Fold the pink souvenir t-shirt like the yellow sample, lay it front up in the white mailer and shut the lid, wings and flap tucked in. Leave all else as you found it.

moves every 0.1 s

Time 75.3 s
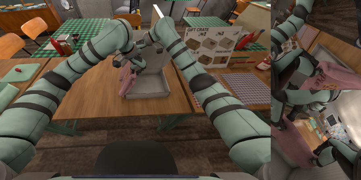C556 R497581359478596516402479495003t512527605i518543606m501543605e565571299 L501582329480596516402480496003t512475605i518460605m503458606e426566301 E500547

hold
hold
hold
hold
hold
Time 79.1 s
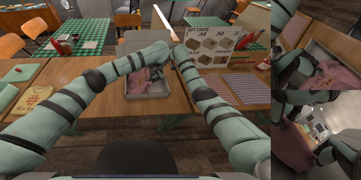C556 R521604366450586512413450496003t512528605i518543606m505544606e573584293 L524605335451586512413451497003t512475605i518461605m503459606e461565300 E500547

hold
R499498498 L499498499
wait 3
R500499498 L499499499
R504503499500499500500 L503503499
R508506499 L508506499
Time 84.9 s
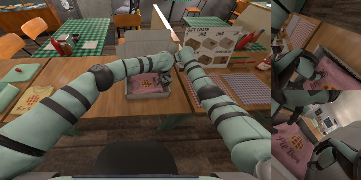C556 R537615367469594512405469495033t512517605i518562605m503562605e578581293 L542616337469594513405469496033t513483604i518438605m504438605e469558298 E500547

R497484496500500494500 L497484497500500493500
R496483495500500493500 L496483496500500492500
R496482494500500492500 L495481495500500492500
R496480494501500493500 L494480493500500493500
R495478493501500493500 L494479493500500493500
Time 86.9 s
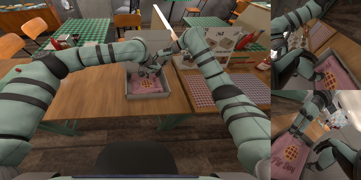C556 R536591358490599510402488518040t512513605i518566605m503566605e590577290 L523593334500600509405502470040t512487604i518435605m504434605e430550304 E500547

R500484493497511502500 L474489502498489496500
R499485494497511502500 L474490502498488496500
R499485495497510502500 L475489501498488496500
R500484497498510502500 L476489501498489495500
R500483497498510502500 L475490502498488495500
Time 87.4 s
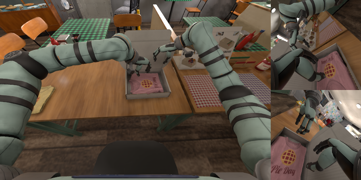C556 R536583356488599507408486538040t512513605i518566605m503566605e595575289 L509587335507600506414509450040t512487604i518435605m504434605e416548300 E500547

R499481497498512501500 L475489502497487495500
R498480498500514501500 L475487502496487494500
R497478498500514501500 L473486504495486493500
R497475498500514500500 L472487506495486493500
R497472499500514500500 L472488507495486493500
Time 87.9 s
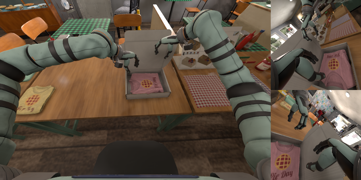C556 R535572355489599509421486560040t512513605i518566605m503566605e598568289 L495581338518598502432514428040t512487604i518435605m504434605e402545294 E500547

R497472500500514500500 L472488508495486493500
R497472500500515500500 L472487509495486493500
R497473500500515500500 L473488509496486494500
R497474500500514500500 L475489509496486494500
R497475500501514500500 L476489510495486493500
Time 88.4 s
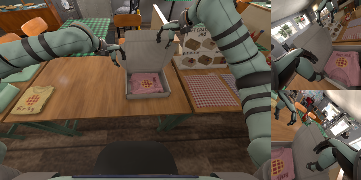C556 R534558356491599511441486580040t512513605i518566605m503566605e598557292 L481575343531595499455514412040t512487604i518435605m504434605e392543287 E500547

R497478501501514500500 L478490511495486493500
R497481501500514500500 L481492512496485493500
R497484501500514500500e491487506 L484494512496485494500
R497487501500514500500 L486495511496486493500
R497491502500511500500 L488496511497489491500
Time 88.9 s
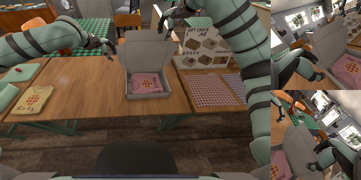C556 R532549357495599513465486593040t512513605i518566605m503566605e595547294 L471571350544590501483510402040t512487604i518435605m504434605e388541283 E500547

R498493503500508500500 L490496512498492490500
R498494506500506500500 L491496513499492489500
R498494508501506500500 L492497513499492489500
R499494510501506500500 L492497514499493489500
R499495512500506500500 L492497515500493489500
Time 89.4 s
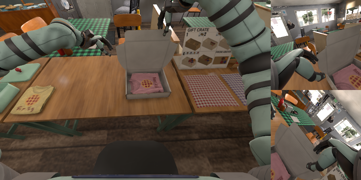C556 R531546362496599514478486596040t512513605i518566605m503566605e591543296 L466570358561579506500507400040t512487604i518435605m504434605e386545281 E500547

R499496514500506500500 L493498516500492489500
R499496515501506500500 L494499515499492489500
R499496517501506500500 L495499516499492489500
R499497518500506500500 L496499516499492488500
R499498519501506499500 L497499517499493488500
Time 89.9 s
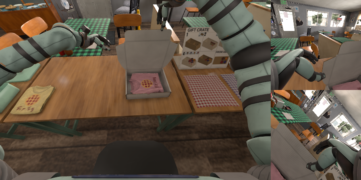C556 R531545371498599513489487599040t512513605i518566605m503566605e583540299 L463569368575564514516503401040t512487604i518435605m504434605e387550282 E500547

R499498517501505499500 L499499516500493490500
R500498510501503500500 L500499510500495494500
hold
hold
hold
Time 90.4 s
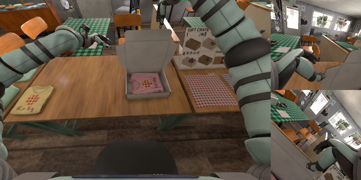C556 R530545377499599514494486599040t512513605i518566605m503566605e579539300 L463569373580557519523501403040t512487604i518435605m504434605e388552283 E500547

hold
hold
R501499499 L502499499
R502499500 L503498499
hold
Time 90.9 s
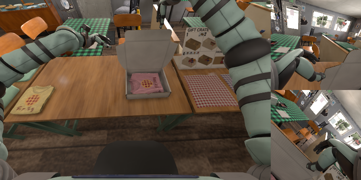C556 R531545377499599514494486599040t512513605i518566605m503566605e579539300 L464569373580557519523501403040t512487604i518435605m504434605e389552283 E500547

L501498499
hold
hold
R500503498
R500508498
R501510498
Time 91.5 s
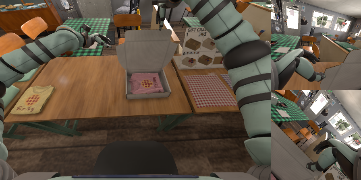C556 R531547377499599514494486599040t512513605i518566605m503566605e579541301 L464569373580557519523501403040t512487604i518435605m504434605e389552284 E500547

R501509498
R501509498
R501510499
R500510499500501501500
R500510499
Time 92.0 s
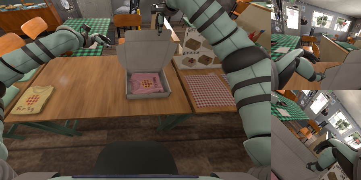C556 R531554377499599514495486599040t512513605i518566605m503566605e581544300 L464569373580557519523501403040t512487604i518435605m504434605e389552284 E500547

R501511499
R501509499
R500505498
R500501498
hold
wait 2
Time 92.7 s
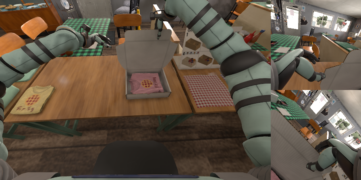C556 R530557377499599514495486599040t512513605i518566605m503566605e582547300 L464569373580557519523501403040t512487604i518435605m504434605e389552284 E500547

Rt500504500i500497500m500497500
Rt500506500i500495500m500495500
Rt500506500i500495500m500495500
Rt500505500i500494500m500495500
Rt500505500i500494500m500495500
Rt500504500i500494500m500495500
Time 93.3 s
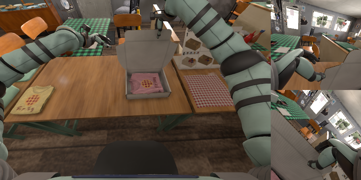C556 R530557377499599514495486599025t512520605i518558606m503559605e582547300 L464569373580557519523501403040t512487604i518435605m504434605e389552284 E500547

Rt500505500i500494500m500495500
Rt500505500i500494500m500495500
Rt500505500i500494500m500495500
Rt500505500i500494500m500495500
Rt500505500i500494500m500495500
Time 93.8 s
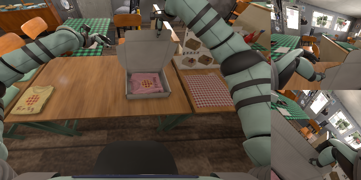C556 R530557377499599514495486599010t513527605i518549606m503551605e582547300 L464569373580557519523501403040t512487604i518435605m504434605e389552284 E500547

Rt500505500i500493500m500495500
Rt500506500m500495500
Rt500506500i500496499m500495500
Rt500502499m500499500
Rt501506498i499494498m500499499
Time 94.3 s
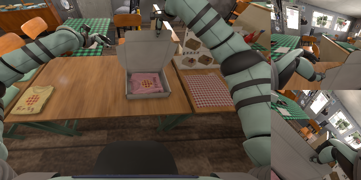C556 R530557377499599514495486599000t513532605i518544606m503545606e582547300 L464569373580557519523501403040t512487604i518435605m504434605e389552284 E500547

Rt501511496i499491497m500498498
Rt501513495i499490496m500497498
Ri499490496
Rt501513495i499489496m500496499
hold
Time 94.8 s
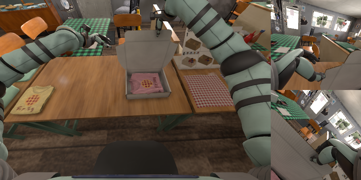C556 R530557377499599514495486599000t513533605i518543606m503545605e582547300 L464569373580557519523501403040t512487604i518435605m504434605e389552283 E500547

hold
hold
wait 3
R501498496506500500500
R501498494512500500500
R502499493514500501500
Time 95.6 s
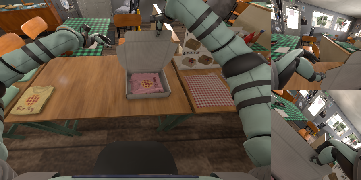C556 R531557376499597523495477597000t513532605i519543606m503544605e585549299 L464569373580557519523501403040t512487604i518435605m504434605e389552283 E500547

R502500493515499501500
R501500493515499501500
R501500493514500501500
R501500494513500501500
R500500494512500501500
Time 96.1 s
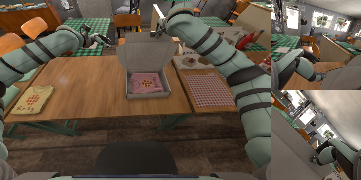C556 R531557374497588548495452588000t512531605i518542606m503543605e592557295 L464569374580557519523501403040t512487604i518435605m504434605e389552284 E500547

R501501494511500501500
R501501494512500501500
R501501494512500501500
R501501495512500500500t502516495i498491496m501499499
R501501495512499500500
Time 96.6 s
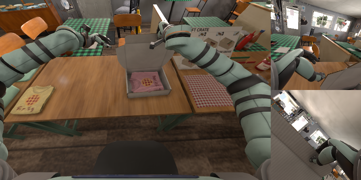C556 R531558372497576565496435576000t512530605i518543606m503543605e596564292 L464569374580557519523501403040t512487604i518435605m504434605e389552284 E500547

R500502495512499501500
R501503496513500501500
R501502495513500501500
R500502495512500501500
R500502496512500500500
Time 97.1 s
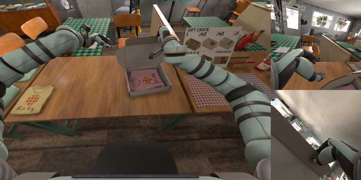C556 R531559370495560580497420560001t512530605i517543606m504543605e598572288 L464569374580557519523501403040t512487604i518435605m504434605e389552284 E500547

R501503496512500500500e502510494
R501503496512500501500e502510494
R501502496512500501500
R501503496511500501500t502518494i500491497m499500500
R500503497511500500500
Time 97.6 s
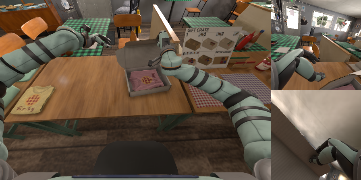C556 R531561369495543590498410543001t513530606i517542606m504543605e599578285 L464570374580557519523501403040t512487604i518435605m504434605e389553284 E500547

R500503498511500500500
hold
R500500499503500500500
hold
hold
